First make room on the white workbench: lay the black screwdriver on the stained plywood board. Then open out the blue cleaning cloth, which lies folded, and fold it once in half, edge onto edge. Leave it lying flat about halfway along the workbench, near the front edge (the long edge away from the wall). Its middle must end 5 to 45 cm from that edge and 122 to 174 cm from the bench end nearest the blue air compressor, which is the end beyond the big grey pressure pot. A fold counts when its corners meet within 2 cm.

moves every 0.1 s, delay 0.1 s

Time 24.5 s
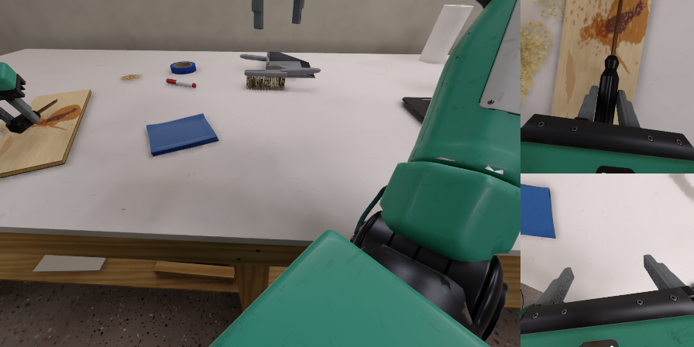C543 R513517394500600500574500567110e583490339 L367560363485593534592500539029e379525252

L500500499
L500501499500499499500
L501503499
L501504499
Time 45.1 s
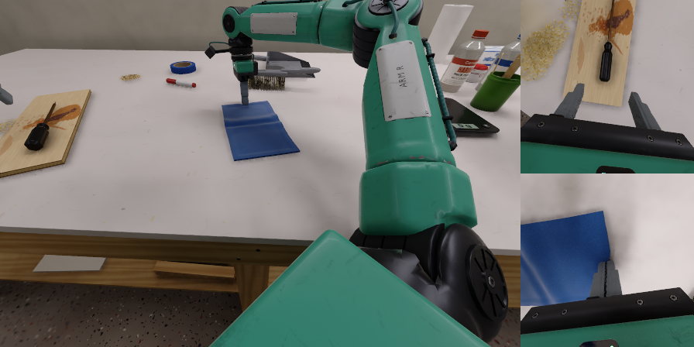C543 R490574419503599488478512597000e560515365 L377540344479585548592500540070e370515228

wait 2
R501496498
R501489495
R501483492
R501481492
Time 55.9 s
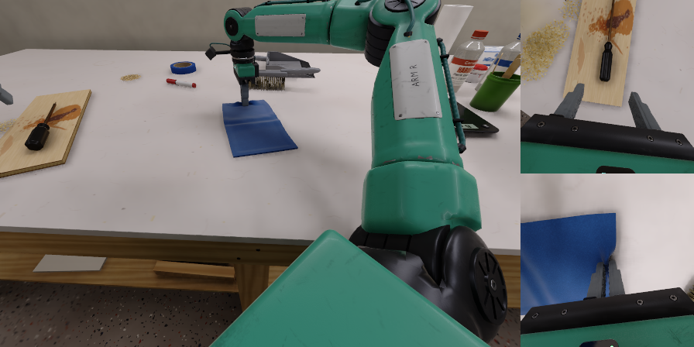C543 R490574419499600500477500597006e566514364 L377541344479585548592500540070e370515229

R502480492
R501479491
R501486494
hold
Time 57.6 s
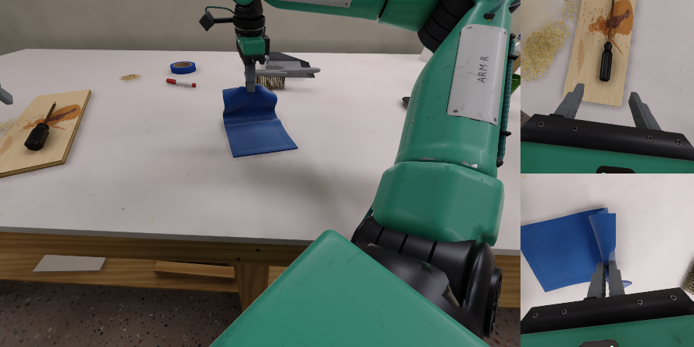C543 R497552392498599513477487597006e583506353 L377540344479585548592500540070e370515228

R509504460511500503490
R509509462510500502500e521510494
R508513464509500502500
R507516468507500502500
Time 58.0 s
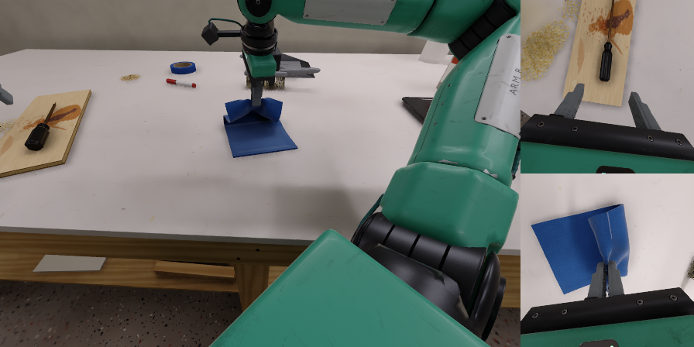C543 R500555376494596529478471593005e595509348 L377540344479585548592500540070e370515229

R506517471506500501500
R506517475505500501500
R505516478504500501500
R504516480504500501500
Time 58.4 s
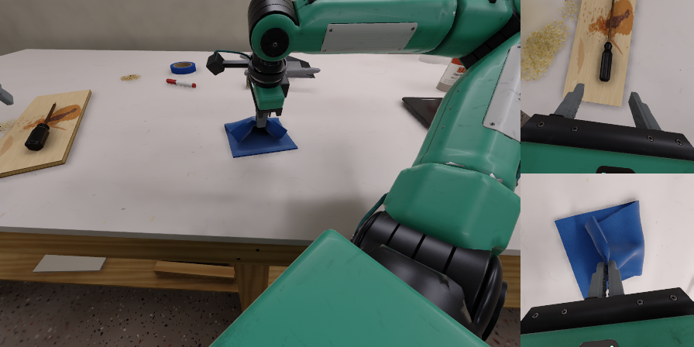C543 R503562365492593536479463590005e600513347 L377541344479585548592500540070e370515229

R504516481504500501500
R504516482503500500500
R504514484502500500500
R502508490
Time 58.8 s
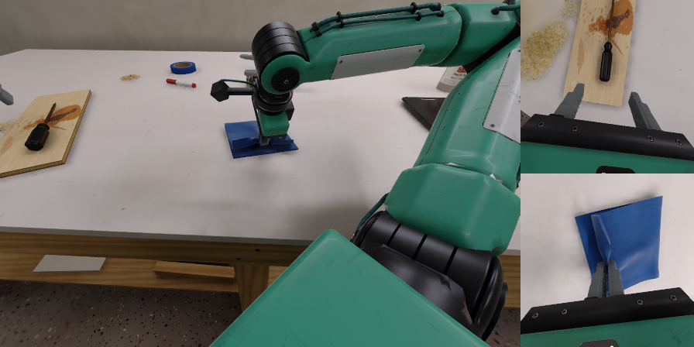C543 R505570357491591542479457588005e602514347 L377541344479585548592500540070e370515229

R501502496501500501500
R500499499
hold
R500499498
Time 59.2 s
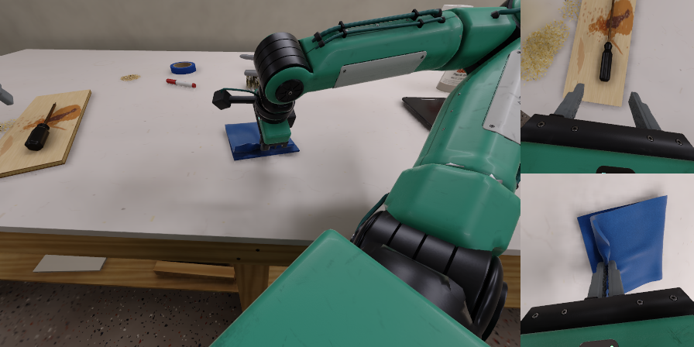C543 R505572356490590542480456588005e602515347 L377541344479585548592500540070e370515229

R500499496
R501499495500500500525
R501499496e499502502
hold
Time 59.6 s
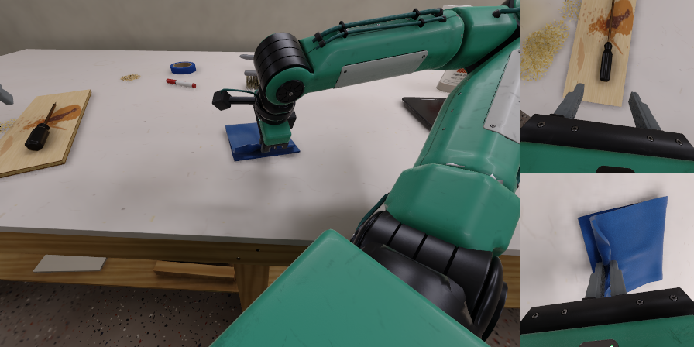C543 R505572354490590542480457588019e602515347 L377541344479585548592500540070e370515229

hold
R500497498
R501490495
R501482493500499500540
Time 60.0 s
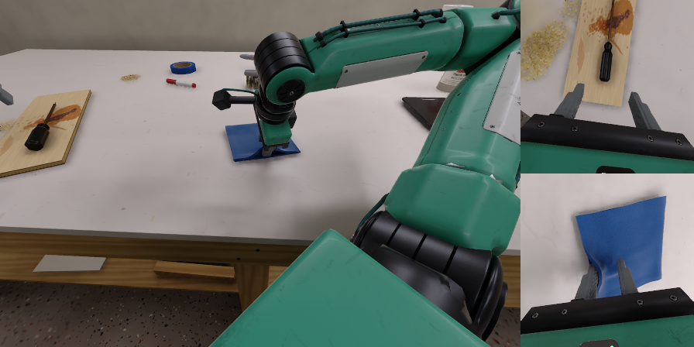C543 R505571354490590542480457588030e602515347 L377541344479585548592500540070e370515229

R501473493498499499540
R501467496495500498540
R499466500490500497521
R498466504486500497500e493491499
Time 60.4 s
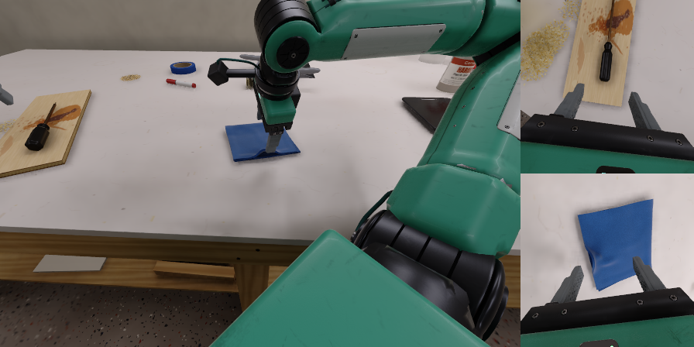C543 R506559352492592537478462590080e603512344 L377541344479585548592500540070e370515229

R498466506485500497500e490491501
R499467506486500496500e488488501
R499472505488500497500
R499478503491500498500
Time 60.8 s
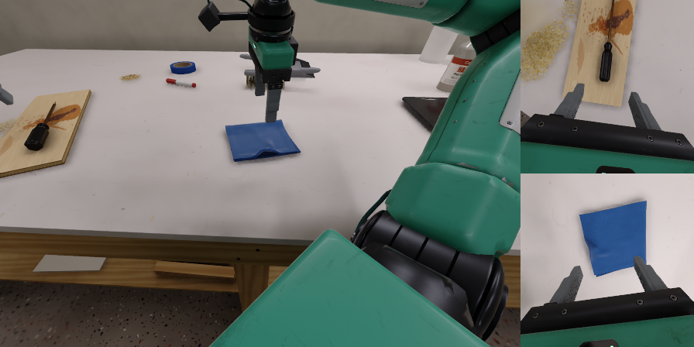C543 R505545355496599516477483596080e599507343 L377541344479585548592500540070e370515229

R499488501495500498500
R500495500
hold
hold
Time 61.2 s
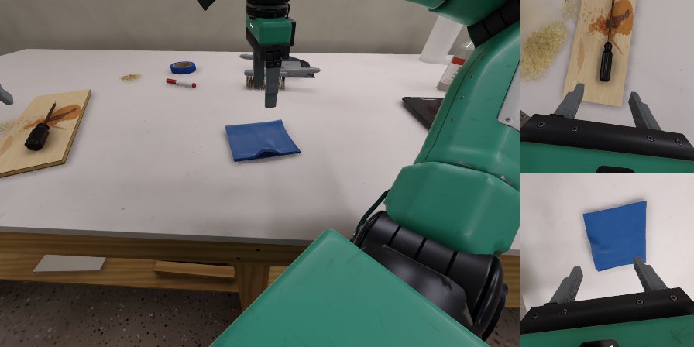C543 R505541356498600510477490597080e597504343 L377541344479585548592500540070e370515229

hold
hold
R499511497499500500460
R499523496498500500460
R499532495496500500460
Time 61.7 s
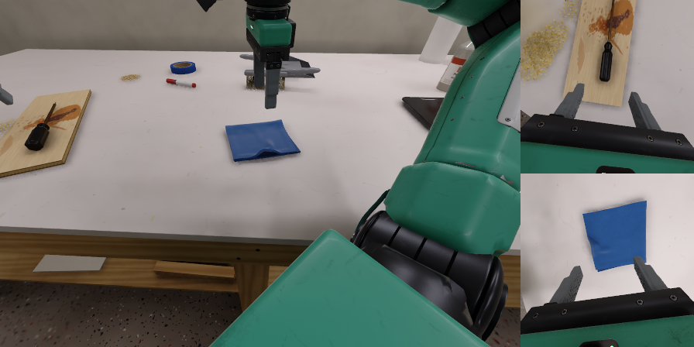C543 R505543356498600509477491597074e597505344 L377540344479585548592500540070e370515229

R499538494496500499460
R499540494496501499500
R499538494496501500500
R500530496497500500500
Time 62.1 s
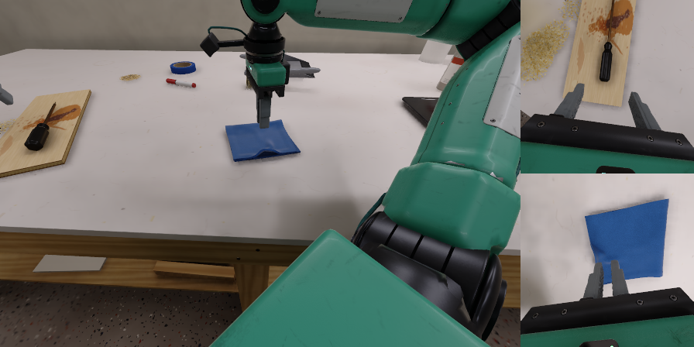C543 R504556354499600504477496597013e597510347 L377541344479585548592500540070e370515229

R501523497
R501515498e499509506
R502511499e500508505
R502509500
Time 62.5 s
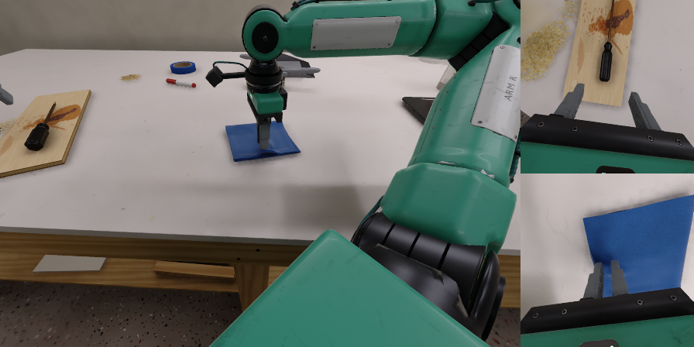C543 R504569353500600500477499597013e598514350 L377541344479585548592500540070e370515229

R502508499
R502505498
R501501499
hold
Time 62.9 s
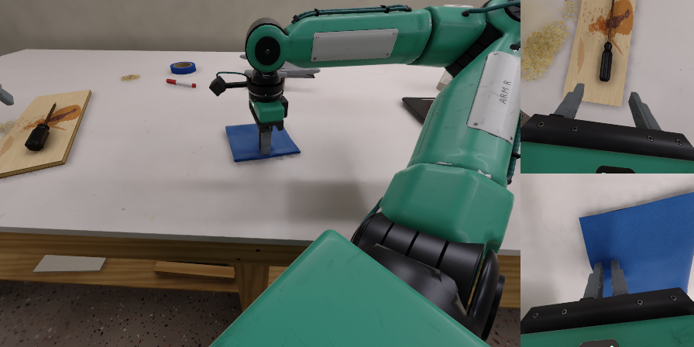C543 R505573353499600500477499597013e599517350 L377541344479585548592500540070e370515229

hold
R500489499
R500476499500500500540
R500463499500500500540
R500455499500500500540
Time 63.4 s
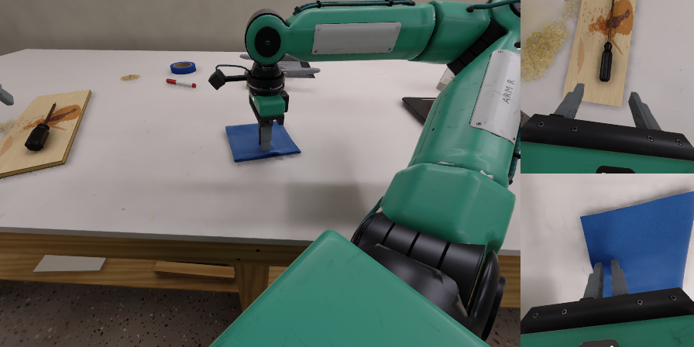C543 R505569353499600500477500597016e599515349 L377541344479585548592500540070e370515229

R500451498500500500540
R500451498500500500534e493483492
R500459499
R500470499
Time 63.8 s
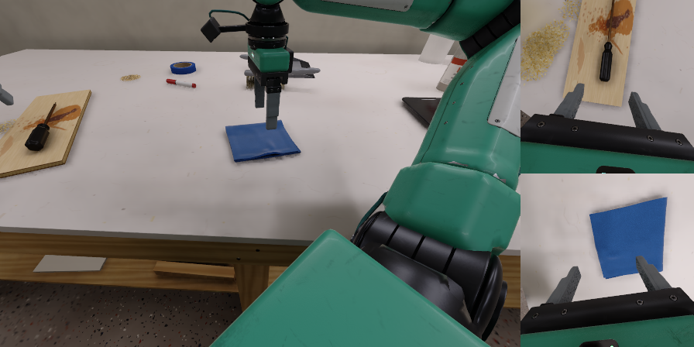C543 R505549354499600500477500597090e598508345 L377541344479585548592500540070e370515229

R500483499
hold
hold
hold
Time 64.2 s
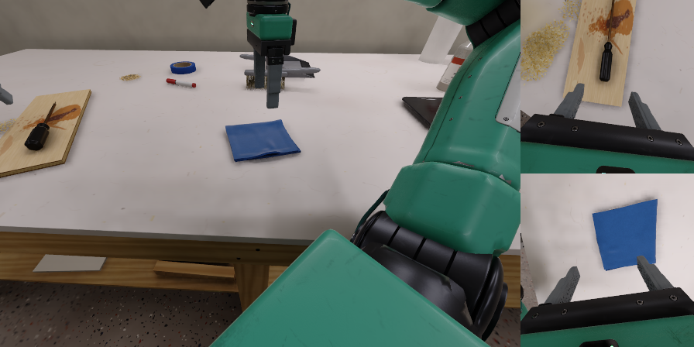C543 R505540354499600500477500597090e596504344 L377540344479585548592500540070e370515229

hold
hold
hold
hold
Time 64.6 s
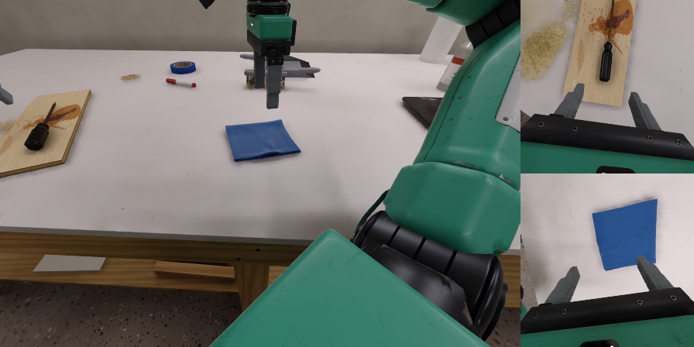C543 R505541354499600500477500597090e596504344 L377540344479585548592500540070e370515229

hold
hold
hold
hold
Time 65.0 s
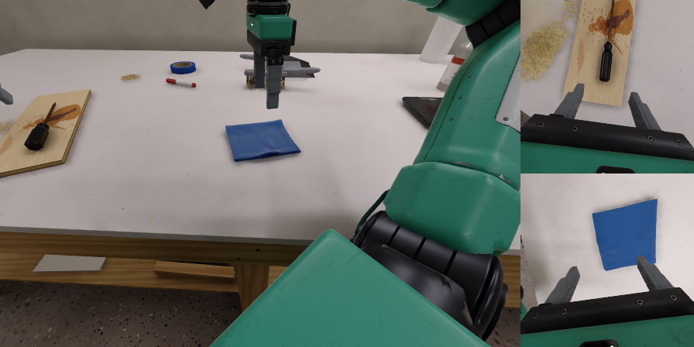C543 R505541354499600500477500597090e596504344 L377540344479585548592500540070e370515229

done
